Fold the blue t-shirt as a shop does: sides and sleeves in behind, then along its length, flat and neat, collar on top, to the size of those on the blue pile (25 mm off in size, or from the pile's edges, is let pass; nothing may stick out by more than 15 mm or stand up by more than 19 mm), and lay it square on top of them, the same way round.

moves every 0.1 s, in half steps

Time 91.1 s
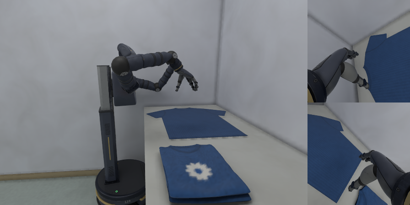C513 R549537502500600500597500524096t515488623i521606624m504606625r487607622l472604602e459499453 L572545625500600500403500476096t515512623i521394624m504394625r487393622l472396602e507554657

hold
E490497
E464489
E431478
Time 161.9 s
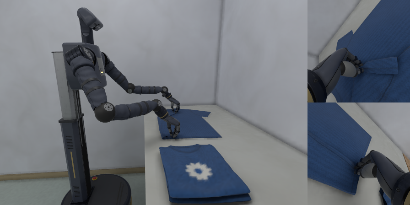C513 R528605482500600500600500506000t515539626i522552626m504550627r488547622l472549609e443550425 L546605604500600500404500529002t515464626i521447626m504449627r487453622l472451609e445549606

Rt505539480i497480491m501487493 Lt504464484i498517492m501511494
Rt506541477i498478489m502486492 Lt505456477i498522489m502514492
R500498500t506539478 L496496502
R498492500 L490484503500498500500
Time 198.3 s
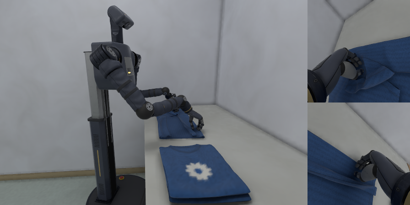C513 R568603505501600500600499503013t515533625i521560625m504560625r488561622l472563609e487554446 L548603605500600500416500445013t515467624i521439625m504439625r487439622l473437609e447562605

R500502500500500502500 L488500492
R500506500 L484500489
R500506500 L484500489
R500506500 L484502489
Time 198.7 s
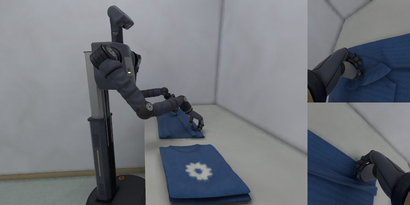C513 R568604505500600500600500503013t515533625i521560625m504560625r488561622l472563609e487554446 L545603603500600500416500445013t515467624i521439625m504439625r487439622l473437609e444562604

R500506500500500502500 L486506491
R500506500 L488508492498498502500
R500504500 L493510493
Rm500501500 L495508497498500502500
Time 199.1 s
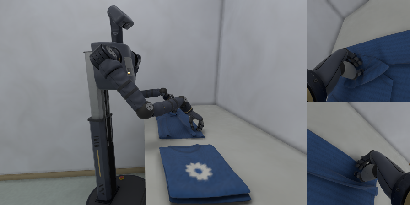C513 R568605505499600500600501503013t515533624i521560625m504560625r488561622l472563609e487554447 L542605601500600499417499445013t515467624i521439625m504439625r487439622l473437609e442562602

Ri500501500
hold
R500504500
Rt501496500i500505500m500505500r500504500l500504500 Lt500506500i500496500m500495500r500495500l500495500
R498504498t501486500i500515500m500515500r500512500l500511500 L497504496t500517500i500486500m500485500r500490500l500487500
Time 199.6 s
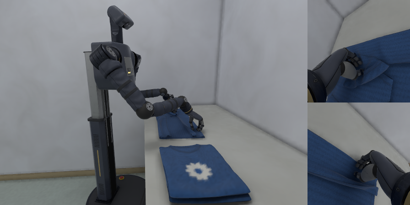C513 R568605505499600500600501503017t515531624i521563625m504563625r488564622l472566609e487554447 L542605601499600499417499445016t515468624i521437625m504437625r487436622l473434610e442562603

R494504499498500502500t501475499i500526499m500526499r500518500l499517501 L495504497t500528499i500475499m500480500r500484500l500484500
R494502499t501465498i500535498m500532498r500523500l500523499 L495502497t500538498i500464498m500472500r500479500l499480500
R494502499t501459495i500537496m500537496r500520501l499523496 L495504497t500543495i500460496m500465498r500473500l500480497
R494502499t501465493i500528495m500532494r500520500l501517495 L493504495t500540492i500466493m500461494l501484495
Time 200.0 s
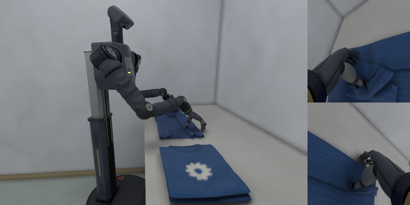C513 R567606505498600499600502503096t516488622i521605622m504605622r488591623l471594607e486555446 L541605600499600499417499445096t515511622i521393623m504400624r487407622l472408608e441562602

R494500499t502482496i500505501m500507501r500513499 L493502495t501526491i500492499m500470493r500487499l500489495
R493498497t499506503i500493504m500492504l501504498 L493500495i500508504r500493499l500493497
R494500499t498514505i500490504m500488504 L495498497t499490504i500515506m500507504r500498500l499496498
R494500499t498513504i500494502 L495498497t499470511i500517505m500519507r500503500l499500500
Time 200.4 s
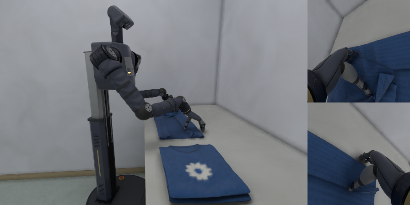C513 R565606505498600499600502503096t516489623i521602625m504602625r488601622l472600604e486555446 L539605599499600499417499445096t515521619i521397625m504384622r487399622l472401605e440562602

R494500499 L495500497t500458511i500520504m500522507l500501501
R494500499 L495500495t501455505i499522502m500518503r500503500
R492500500 L493502495t501472501i500515500m500511501r500503500l500503501
R494500499 L493504495498500502500t500493500i500504499m500504500r500504500l500503501
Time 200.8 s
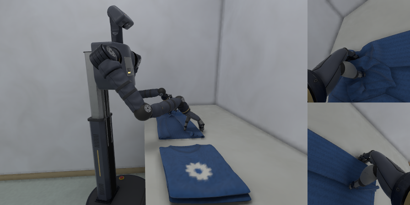C513 R564605505498600499600502503093t515493624i521601626m504601625r488601622l472600604e485556445 L538604599499600499417499445052t516479628i520419628m504405626r487403621l473404607e439561601

R494500501 L495504497t500509499i500496498r500505500l500503501
R494500501500500502500 L495504497t500514499i500495499r500505500l500501501
R494500499 L493504497t500513498i500496499m500500499r500505500l499500500
R493500497 L491504496t500510498m500501499r500504500l499501500
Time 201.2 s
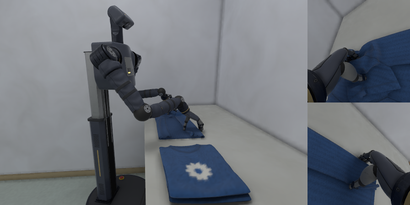C513 R563605505497600500600503503093t515493624i521601626m504601625r488601622l472600604e484556445 L537605598498600498417498445067t515491626i521414626m504405625r487410621l473409608e438561601

R492500500 L493502495t500507499r500503500l500502501
R494500499 L495502495t500504499m500503500r500504500l500503501
R494500499 L495502495r500504500l500503500
R494500499 L493500495t500502499
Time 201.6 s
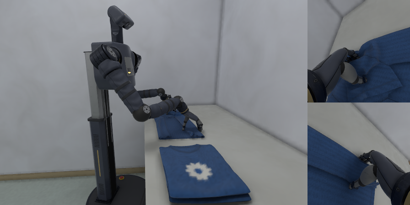C513 R561605504497600500600503503093t515493624i521601626m504601625r488601622l472600604e483557444 L536605597498600498417498445071t515496625i521413626m504407625r487415621l473413609e437561600

R494498501 L493500495i500501500m500502500r500502500l500501500
R494498499 L493502497t500501500m500502500l500501500
R494500499 L495502497m500502500r500502500l500502500
R494500499 L495500497500500502500m500502500
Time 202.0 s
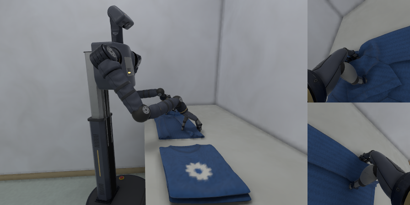C513 R560605504497600500600503503093t515493624i521601626m504601625r488601622l472600604e482557443 L535605596498600498417498445071t515497625i520414626m504408625r487416621l472415609e436561600

R494500499 L493500495
R492500500e501496494 L493500495
R492500500e503496495
Re502500498 L498500498
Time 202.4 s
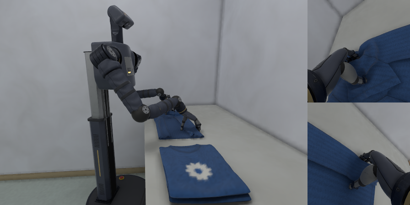C513 R558605504497600500600503503093t515493624i521601626m504601625r488601622l472600604e482557442 L534605595498600499417497445070t515496625i520414626m504409625r487417621l472415609e435561600

R500500500500500502500
hold
hold
hold
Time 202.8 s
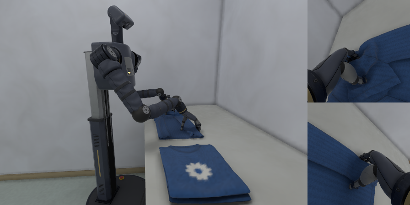C513 R558605504496600500600504503093t515493624i521601626m504601625r488601622l472600604e482557442 L534605595497600499417497445070t515496625i520414626m504409625r487417621l472415609e435561600

R500480500500500498500 L500488498
R498462500499500496500 L500474498500500498500
R500452498501500496500 L500464500501500496500
R500448498501500496500 L500460500t500503500i501493500m500497500r500489500l500493499
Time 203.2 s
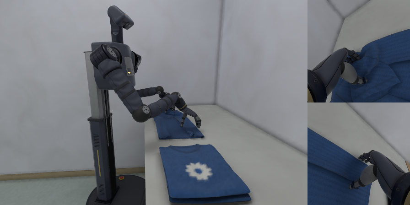C513 R558597504499600500600501503093t515493624i521601626m504601625r488601622l472600604e483556441 L533599595499600499417499445070t515497625i521414626m504409625r487416621l472415609e435561600

R500446492 L504456499502504498500t500511500i500484500m500489501r500482500l500483495e508492519
R503450483500498498500 L509452502502510498500t500511500i500488500m500489500r500486500
R506452468 L513452505502514500500i500493499r500491500
R507452454 L518452509500516500500l500498499
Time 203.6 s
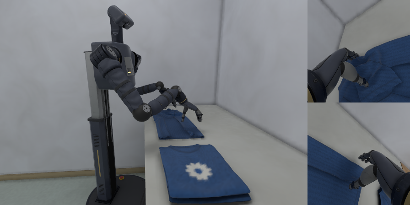C513 R559586499501600500600499504093t515493624i521601626m504601625r488601622l472600604e484554437 L536589596500600500413500452093t515508624i521401626m504398625r487398622l472400604e437559605

R509454441500498502500 L523454512500518500500
R509462431500496502500 L527456513500518500500
R512470426e496478442 L529460515500516500500
R512476426 L529466515500514500500
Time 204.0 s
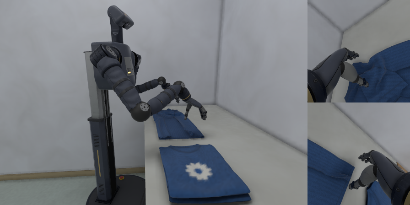C513 R561578484500600500600500505093t515493624i521601626m504601625r488601622l472600604e484550426 L542580599500600500407500463094t515508624i521400626m504398625r487397622l472398604e444556613

R511484433500498500500 L527472515500512500500
R509490443 L523478512500510500500
R505494466 L514488507
L505496503
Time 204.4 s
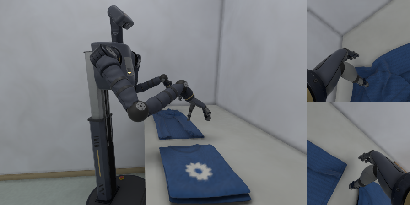C513 R563576474500600500600500506093t515493624i521601626m504601625r488601622l472600604e481547419 L546576601500600500405500468094t515508624i521400626m504398625r487397622l472398604e450554617

hold
hold
L496504511498500502500
L493510524497500507500
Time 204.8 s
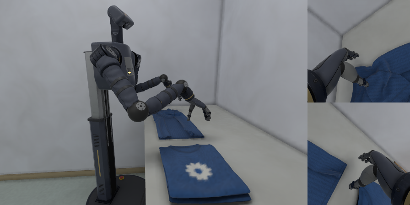C513 R563576475500600500600500506093t515493624i521601626m504601625r488601622l472600604e481547419 L545577603499600499405499468094t515508624i521400626m504398625r487397622l472398604e449554618

L488516533496500509500
L487520537496500511500
L487524539496500513500
L489526537495500515500
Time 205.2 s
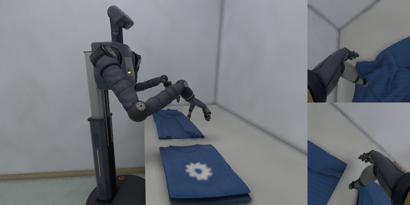C513 R563576475500600500600500506093t515493624i521601626m504601625r488601622l472600604e481547419 L542581611490599496406489469094t515508624i521400626m504398625r487397622l472398604e448551620

R500500498 L491530535495500515500
L492534530495500515500
L493536524495500515500
L495536517495500515500
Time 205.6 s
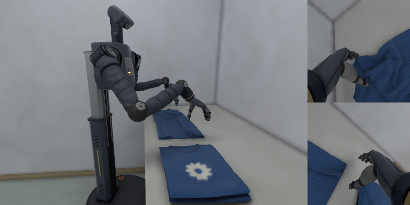C513 R563576474500600500600500506093t515493624i521601626m504601625r488601622l472600604e481547418 L540588616480598493407478469094t515508624i521400626m504398625r487397622l472398604e449550622

L500538508498500511500
L500538502499500506500
L500538500
L500536500
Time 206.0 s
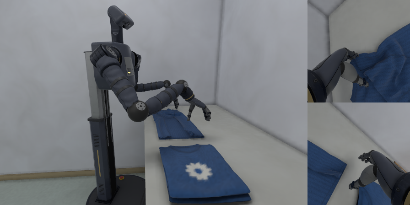C513 R563576474500600500600500506093t515493624i521601626m504601625r488601622l472600604e481547418 L540597617474596491409472470094t515508624i521400626m504398625r487397622l472398604e451550622

L498532498
L500526500
L500516500
hold
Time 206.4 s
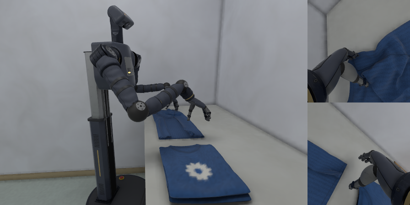C513 R563576474500600500600500506093t515493624i521601626m504601625r488601622l472600604e481547418 L540601617474596492409473470094t515508624i521400626m504398625r487397622l472398604e450552620

hold
L503502505i500497499
L508502511
L513500514
L515500515i500496498
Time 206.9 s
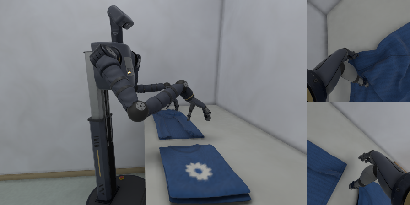C513 R563576474500600500600500506093t515493624i521601626m504601625r488601622l472600604e481547418 L542601619474596492409473470094t515508624i521400626m504398625r487397622l472398604e452552621

L516502519
L516500521
L518500521i501495498m500499501
L518502521i501494497
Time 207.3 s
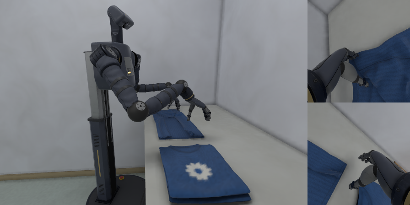C513 R563576474500600500600500506093t515493624i521601626m504601625r488601622l472600604e481547418 L545601623474596492409473470094t515508624i521400626m504399625r487397622l472398604e455551622

L516502519i501494497
L516500517i500493497m499498500
L513502516i500492496
L511502512i500492496
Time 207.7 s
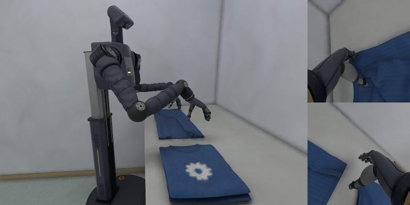C513 R563576474500600500600500506093t515493624i521601626m504601625r488601622l472600604e481547418 L549601627474596492409473470095t515508624i521398625m504399626r487397622l472398604e459550623

L505502507i501492496m499498499
Li501492496
Li501492496
Li501493496
